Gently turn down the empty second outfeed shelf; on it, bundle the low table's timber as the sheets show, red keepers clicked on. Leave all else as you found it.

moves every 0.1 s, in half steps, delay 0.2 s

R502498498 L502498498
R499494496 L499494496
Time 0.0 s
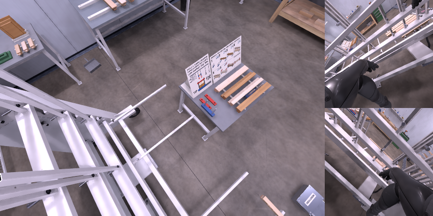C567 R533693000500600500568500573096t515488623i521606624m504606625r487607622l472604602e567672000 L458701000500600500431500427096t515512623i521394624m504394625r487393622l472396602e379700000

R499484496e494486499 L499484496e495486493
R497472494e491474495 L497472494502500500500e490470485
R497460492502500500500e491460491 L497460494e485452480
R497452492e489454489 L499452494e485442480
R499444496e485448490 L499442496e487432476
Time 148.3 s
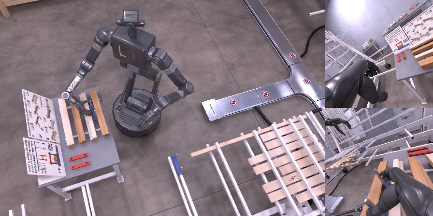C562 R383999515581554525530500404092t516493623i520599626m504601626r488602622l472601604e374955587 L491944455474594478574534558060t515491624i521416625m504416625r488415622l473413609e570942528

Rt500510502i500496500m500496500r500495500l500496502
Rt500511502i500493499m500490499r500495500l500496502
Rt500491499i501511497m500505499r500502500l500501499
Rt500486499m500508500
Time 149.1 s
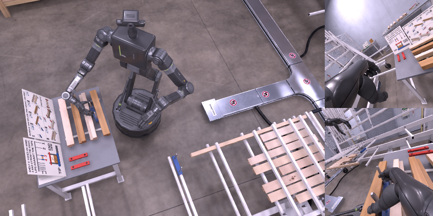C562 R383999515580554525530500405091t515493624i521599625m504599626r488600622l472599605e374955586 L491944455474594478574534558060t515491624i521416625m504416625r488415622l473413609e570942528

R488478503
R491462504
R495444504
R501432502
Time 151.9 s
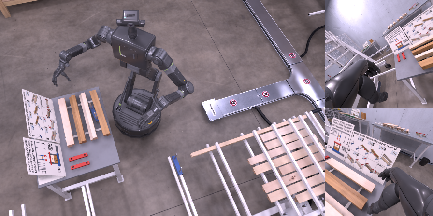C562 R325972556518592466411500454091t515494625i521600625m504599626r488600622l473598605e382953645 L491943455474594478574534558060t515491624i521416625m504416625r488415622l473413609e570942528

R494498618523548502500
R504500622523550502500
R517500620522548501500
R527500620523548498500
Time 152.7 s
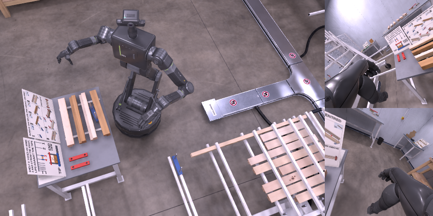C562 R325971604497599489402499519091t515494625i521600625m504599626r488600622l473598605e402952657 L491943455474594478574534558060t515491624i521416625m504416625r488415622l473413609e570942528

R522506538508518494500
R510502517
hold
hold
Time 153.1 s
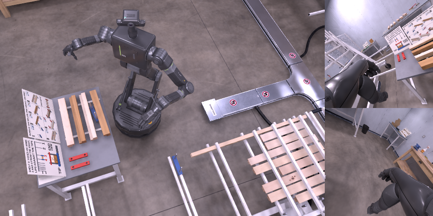C562 R332971619499600499408500540091t515494625i521600625m504599626r488600622l473598605e409951660 L491943455474594478574534558060t515491624i521416625m504416625r488415622l473413609e570942528

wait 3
R498500496
hold
R498500496
hold
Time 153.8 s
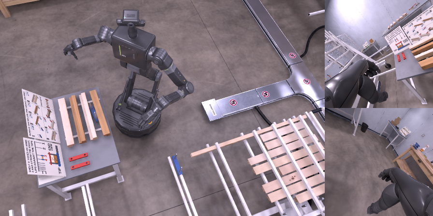C562 R333971619500600499408500540091t515494625i521600625m504599626r488600622l473598605e409951660 L491943455474594478574534558060t515491624i521416625m504416625r488415622l473413609e570942528

R499500498
hold
B500501503
B500504510
B499509521
B498514534
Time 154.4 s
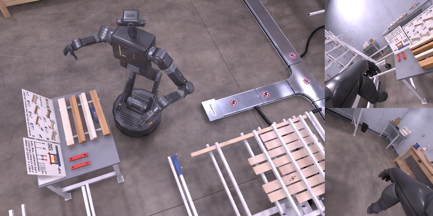C562 R332972617500600499408500539091t515494625i521600625m504599626r488600622l473598605e409951659 L493943455474594477573534559060t515491624i521416625m504416625r488415622l473413609e571942529

B498519545
B498523555
B497527563
B496529570
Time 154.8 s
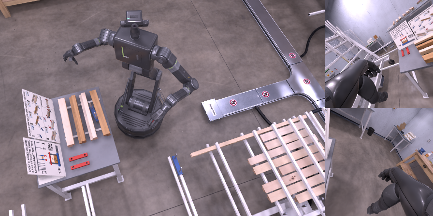C562 R337972598500600499404501528091t515494625i521600625m504599626r488600622l473598605e407951649 L516943457477594474566534567060t515491624i521416625m504416625r488415622l473413609e585942539

B495531575
B495533580
B495534581
B495534582
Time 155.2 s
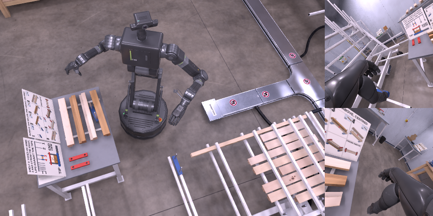C562 R350972566500600499400500507091t515494625i521600625m504599626r488600622l473598605e408951631 L555943467483594470550534580060t515491624i521416625m504416625r488415622l473413609e604942562

B495533580
B495532576
B496530570
B497526563
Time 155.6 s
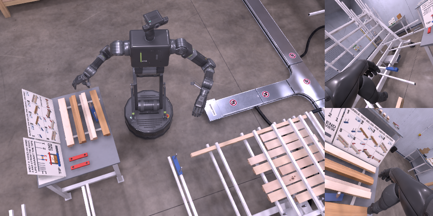C562 R372972536500600500401500483091t515494625i521600625m504599626r488600622l473598605e413951612 L594944487490594467530534589060t515491624i521416625m504416625r488415622l473413609e620942591

B497522555
B497519546
B498515535
B499510523
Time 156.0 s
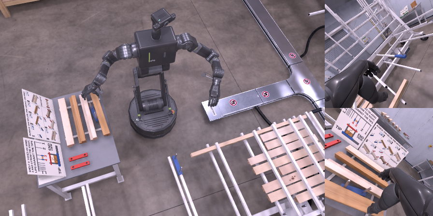C562 R389972519500600500405500468091t515494625i521600625m504599626r488600622l473598605e417951602 L617944504495594466516534592060t515491624i521416625m504416625r488415622l473413609e626942609

B500505512
hold
hold
hold
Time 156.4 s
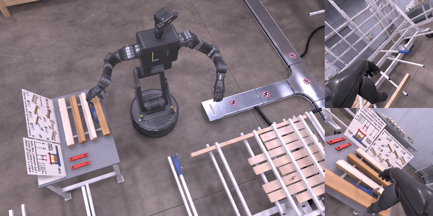C562 R397971514500600500407500463091t515494625i521600625m504599626r488600622l473598605e421951597 L625944512497594466511535593060t515491624i521416625m504416625r488415622l473413609e628942619

hold
hold
hold
hold
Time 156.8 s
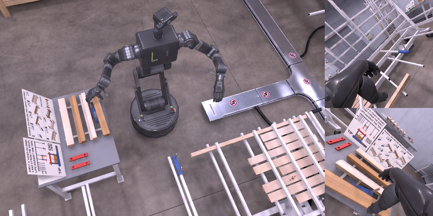C562 R396972514501600500407500463091t515494625i521600625m504599626r488600622l473598605e421951597 L624943512497594466511534593060t515491624i521416625m504416625r488415622l473413609e628942619

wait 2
Rt500499500i500501500r500496500
Rt500497499i501503500m501503500r499478497l500491503
Rt500495499i502503500m502505500r501447476l504461501
Rt500495499i502504500m502506500r502449456l507443478
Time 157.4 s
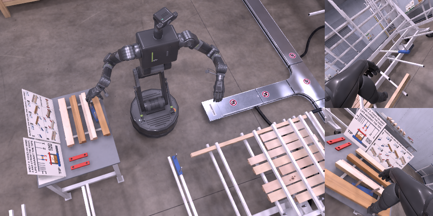C562 R396972514501600500407500463091t515494625i521600625m504599626r488599622l473598605e421951597 L624943512497594466511534593060t515491624i521416625m504416625r488415622l473413609e628942619

Ri502503499r501469454l505455455
Rr501491472l502483458
Rr501498491l500500479
Ri500503499r501500498l500502494
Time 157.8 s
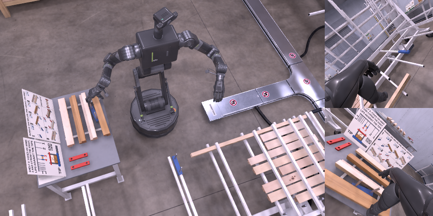C562 R396972514501600500407500463096t515489623i523604625m506606626r489542580l479539584e421951597 L624943512497594466511534593060t515491624i521416625m504416625r488415622l473413609e628942619

Rr500501496l500500496
hold
Rr500500497
R501502497t500505502i500498501m500499500
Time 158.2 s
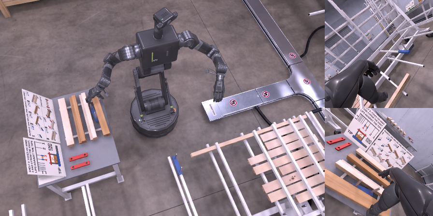C562 R396972514501600500407500463096t515488623i524605625m506606626r490540569l478540561e421951597 L624943512497594466511534593060t515491624i521416625m504416625r488415622l473413609e628942619

R501528497i500495501m500495500
R498564496t500506501i500494501m500494500
R498590496t500505500i500495500
R499596494t500505500i500494500m500495500e530508517
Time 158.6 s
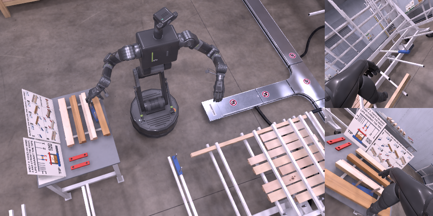C562 R396975513501600500407500463095t515493624i524601625m506603626r490540566l478539559e423952598 L624943512497594466511534593060t515491624i521416625m504416625r488415622l473413609e628942619

R501594493t500504500m500490500e526508512
R499592494t500504500i500495500m500490500
R500568496t500504500i500496500m500496500e513506505
R501536497t500504500i500496500m500498500e497496504
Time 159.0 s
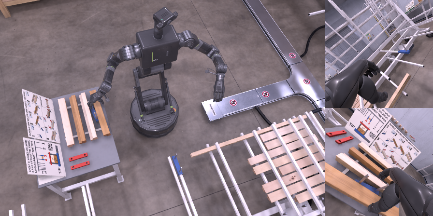C562 R396994513501600500407501463081t515499625i524595626m506594626r490540566l478539559e428954600 L624943512497594466511534593060t515491624i521416625m504416625r488415622l473413609e628942619

Rt500501500i500499500e491492504
Rt500507500i500497500m500495499r500500499l501500499
Rt500502500i500499500m500499500l501500500
Rt500507500i500496500m500497500
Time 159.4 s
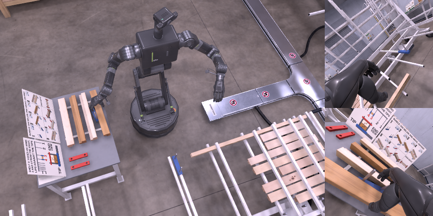C562 R396999512501600500407500463073t515502625i523591625m506590626r490540566l478539559e428954601 L624943512497594466511534593060t515491624i521416625m504416625r488415622l473413609e628942619

R501500497t500498500i501500500m500502500l500500501
R501512497i500501500
R502538499501500502500
R502560499t500499500e508506498
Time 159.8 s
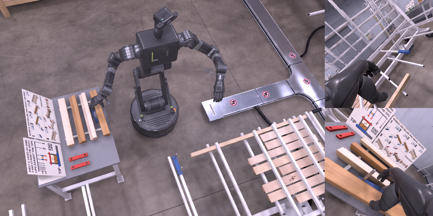C562 R396999512500600500407500463067t515506625i524588625m506588625r490540566l479539559e428954600 L624943512497594466511534593060t515491624i521416625m504416625r488415622l473413609e628942619

R502564499e493498499
R499554498e481492498
R500546500
R501536497
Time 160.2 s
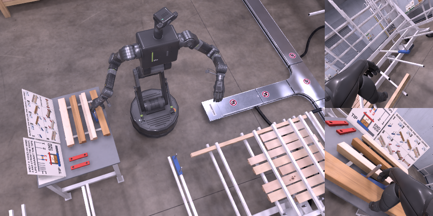C562 R396999512500600500407500463071t515504625i524590625m506590625r490540566l479539560e428954600 L624944512497594466511534593060t515491624i521416625m504416625r488415622l473413609e628942619

R501522497
R501510497t500503500i500496500m500495500
R502502499t500504500
Ri500495500m500495500
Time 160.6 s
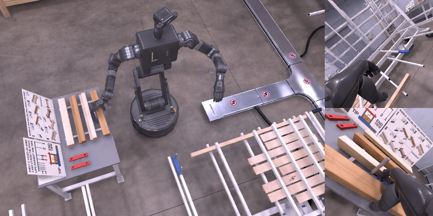C562 R396999512500600500407500463070t515504625i523589625m506589625r490540566l479539560e428955599 L624943512497594466511534593060t515491624i521416625m504416625r488415622l473413609e628942619

Rt500503500i500495500m500495500
Rt500503500i500495500m500495500
Rt500503500i500495500m500495500
Rt500504500i500495500m501500500
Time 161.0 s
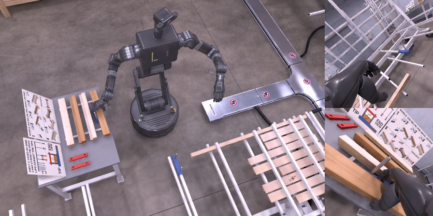C562 R397999512500600500407500463061t515508625i523584625m506583625r490540566l479539560e428955599 L624943512497594466511534593060t515491624i521416625m504416625r488415622l473413609e628942619

Rt500504500i500501500m500501500
Rt500504500
Rt500508499i500495499m500495499l500500499
Rt501520497i499487499m500488498r500500497l500500497
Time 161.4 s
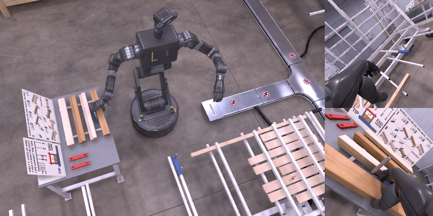C562 R397999512500600500407500463055t515512625i524582626m506582625r490540566l479539560e428955599 L624943512497594466511534593060t515491624i521416625m504416625r488415622l473413609e628942619

Rt502532493i499482497m500483496
Rt502532492r500500497l501501497
Rt502534492i499481497m499483496r500500497l501501498
Rl501501498
Ri498482497r500500497l500500498
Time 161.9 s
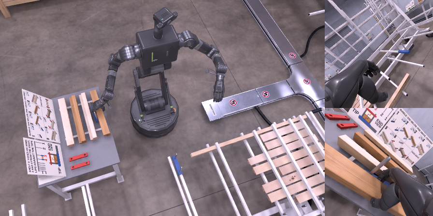C562 R397999512500600500407500463050t515514624i524579625m507579625r490540562l479540556e429955599 L624943512497594466511534593060t515491624i521416625m504416625r488415622l473413609e628942619

hold
Rt503534491r500501497l500500498
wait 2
R499494498r499501498l500501498
R501486497
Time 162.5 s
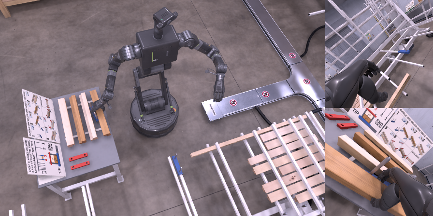C562 R397999512500600500407500463050t515514625i523579625m506579625r490541558l479540553e428955599 L624943512497594466511534593060t515491624i521416625m504416625r488415622l473413609e628942619

R504466498
R508440498r500502499
R508412498e478482510
R507390497
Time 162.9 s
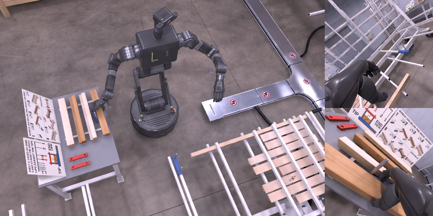C562 R397999512500600500407500463050t516514625i523579625m506579625r490542556l478541551e428954600 L624943512497594466511534593060t515491624i521416625m504416625r488415622l473413609e628942619

R503382496
R499384498
R489388496e458480486
R473394490
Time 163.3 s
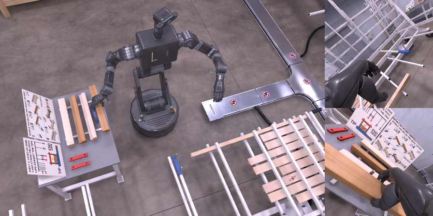C562 R398995512500600500407500463050t516514625i523579625m506579625r490543555l478541551e424951601 L624943512497594466511534593060t515491624i521416625m504416625r488415622l473413609e628942619

R438426476
R404464461502502499500
R383492453e453482451
R377498454e453478451
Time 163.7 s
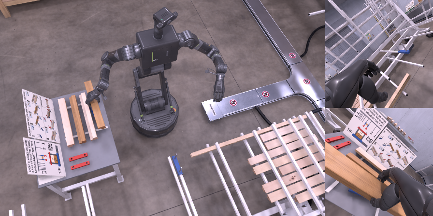C562 R387978509500600500407500463050t516514625i523579625m506579625r490543555l478541551e414947595 L624943512497594466511534593060t515491624i521416625m504416625r488415622l473413609e628942619

R374502453499502503500e455478451
R377506454499504503500e458480444
R377506454e459476437
R381508454e462474434
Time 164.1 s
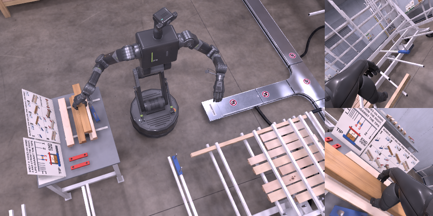C562 R363980500500600501406501465050t516514625i523579625m506579625r490543555l478541551e405943585 L624943512498594466511534593060t515491624i521416625m504416625r488415622l473413609e628942619

R388516455499502503500e469474433
R401528458e475478432
R412542464t501534491e481482432
R421552469e487484431
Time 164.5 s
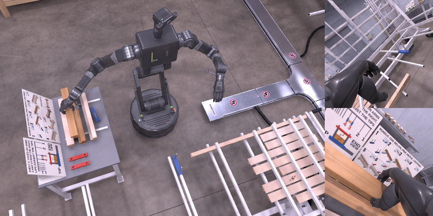C562 R343983493501600501406501466050t516514625i523579625m506579625r490543555l478541551e400940575 L624943512498594466511534593060t515491624i521416625m504416625r488415622l473413609e628942619

R441558477e493490439
R457556485
R481550493
R496534497
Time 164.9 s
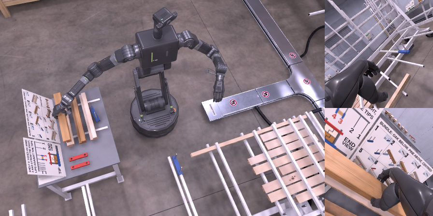C562 R328994488500600501406501466050t515514625i523579625m506579625r490543555l478541551e397936562 L624943512498594466511534593060t515491624i521416625m504416625r488415622l473413609e628942619

R504518498
R504506498
R501498497500500500500
hold
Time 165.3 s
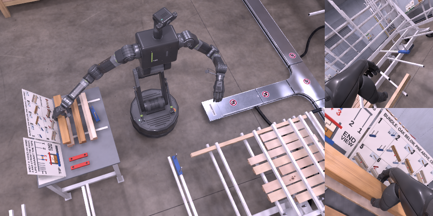C562 R327999487500600500406500466050t515514625i523579625m506579625r490543555l478541551e398937557 L624943512498594466511534593060t515491624i521416625m504416625r488415622l473413609e628942619

hold
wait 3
R504492500
R504490500
hold
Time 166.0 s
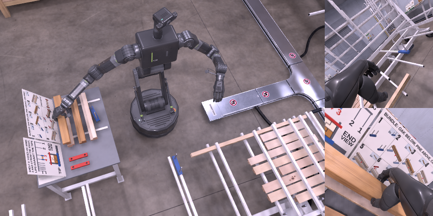C562 R326999487500600500406500466050t515514625i523579625m506579625r490543555l478541551e398937556 L624943512498594466511534593060t515491624i521416625m504416625r488415622l473413609e628942619

hold
hold
R503504501
R502516504503502501500
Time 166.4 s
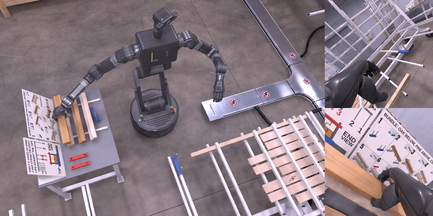C562 R327999487500600500406500466050t515514625i523579625m506579625r490543555l478541551e398937557 L624943512498594466511534593060t515491624i521416625m504416625r488415622l473413609e628942619

R502522504
R501516502
R502510499
R504508500
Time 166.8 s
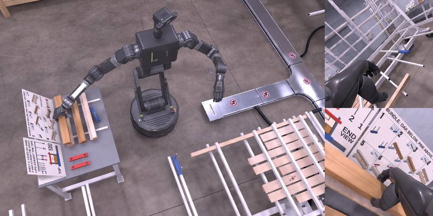C562 R326999488500600502406500467050t515514625i523579625m506579625r490543555l478541551e399938555 L624943512498594466511534593060t515491624i521416625m504416625r488415622l473413609e628942619

hold
R504500500502500499500
Rt504533491m500483495
hold
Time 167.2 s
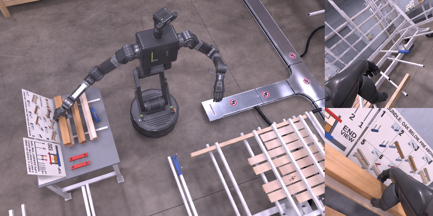C562 R327999488500600501406500467050t515514625i523579625m506579625r490543555l478541551e399938554 L624943512497594466511534593060t515491624i521416625m504416625r488415622l473413609e628942619

hold
R502504499t501517497i499491499m500491498
Rt499500500i499500500m499500500
Rt500499500i500501500m500501500
Rt500499500i500502500m500502500
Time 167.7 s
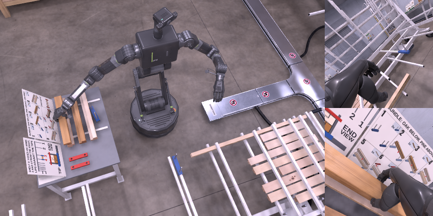C562 R326999488500600502406500467052t515513624i523579625m506579625r490543555l478541551e399938553 L624943512497594466511534593060t515491624i521416625m504416625r488415622l473413609e628942619

Rt500499500i500502500m500502500
Rt500498500i500502500m500502500
Rt500492500i500508500m500507500r500498504l500500502
Rt500491500i500510500m500509500l500499503
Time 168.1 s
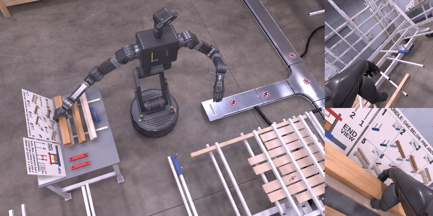C562 R327999488500600502406501467056t514511624i523582625m506582625r490543555l478541551e399938553 L624943512498594466511534593060t515491624i521416625m504416625r488415622l473413609e628942619

Ri500506500m500506500r500498507l501498506
R502496499t501498500r500500504l500499504
R502484499r500500504l500500502
R502462499l500500502
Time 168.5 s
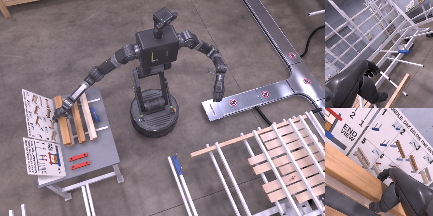C562 R327999488500600502406501467073t514503624i523591626m506590625r490541561l478540556e399938553 L624943512498594466511534593060t515491624i521416625m504416625r488415622l473413609e628942619

R501430497r500500502
R497400499r500500502
R497380499l501500501
R498374501r500499501l501500501
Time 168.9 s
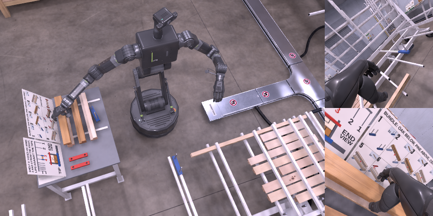C562 R326999488500600502406501467073t515503624i523590626m506590625r490541564l478539558e398937556 L624943512498594466511534593060t515491624i521416625m504416625r488415622l473413609e628942619

R511390495500494500500
R524414480501482502500
R541446465503466501500e487482510
R553472453503454501500e491486504
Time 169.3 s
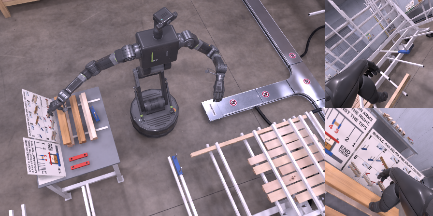C562 R327975487499600502407500462073t515503624i523590626m506590625r490540566l479539559e393931562 L624943512498594466511534593060t515491624i521416625m504416625r488415622l473413609e628942619

R563492446503448501500t500506500i501495500m500494500
R567498444503446501500t500511500i501489500m500489500
R571500449503444501500t500512500i500489500m500489500
R574500454500444500500t500504500i500499500m500498500
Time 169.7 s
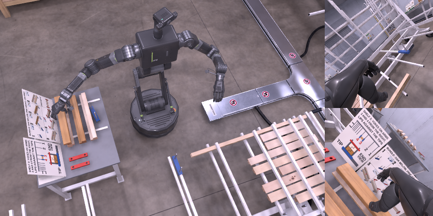C562 R337972478498600503422500438066t515506624i524587626m506587625r490540566l479539559e392929563 L624943512498594466511534593060t515491624i521416625m504416625r488415622l473413609e628942619

R576502460500444500500t500514498i499494499m500494498r500500498l500500499
R578502463500446500500t500502500i500497500m500498500r500500501l500500501
R580500467501446502500t500507499i500494499m500494499r500500499l500499500
R581500471501446502500t500496501i501500500m500501501r500500501l500500501
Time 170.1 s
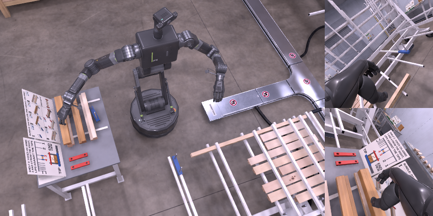C562 R352973469495600503454501411042t515520624i523577625m506577624r490540565l479539559e392929562 L624943512498594466511534593060t515491624i521416625m504416625r488415622l473413609e628942619

R581500475501444502500i500501500
R579500480501444502500
R580500487498444501500e495492503
R581500493498446501500e495494503
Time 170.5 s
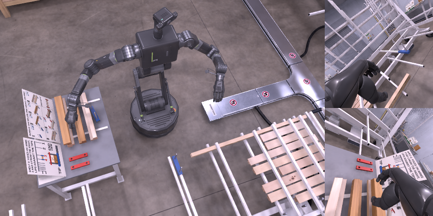C562 R368973464493600502490501401046t515517625i524577625m506577625r490540566l479539560e391928562 L624943512498594466511534593060t515491624i521416625m504416625r488415622l473413609e628942619

R581500497500446500500
R577500499501446502500
R576500502499444503500
R574502507498444501500
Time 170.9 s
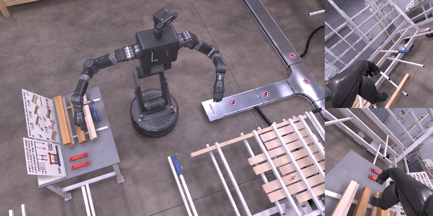C562 R381973463492600499522500402046t515517625i524577625m506578625r490540566l479539560e391927562 L624943512498594466511534593060t515491624i521416625m504416625r488415622l473413609e628942619

R574504512498446501500
R573504514500446500500
R572502517500446500500
R569502520498444501500
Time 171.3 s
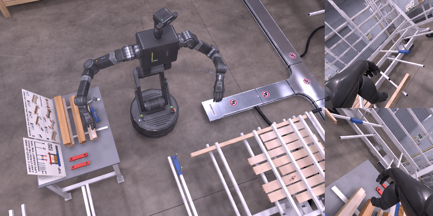C562 R395974464491599494556500417046t515517625i524577625m506578625r490540566l479539560e391928561 L624943512498594466511534593060t515491624i521416625m504416625r488415622l473413609e628942619

R567504526498444501500
R564504528498446501500
R558504530498446501500
R556504534498446501500
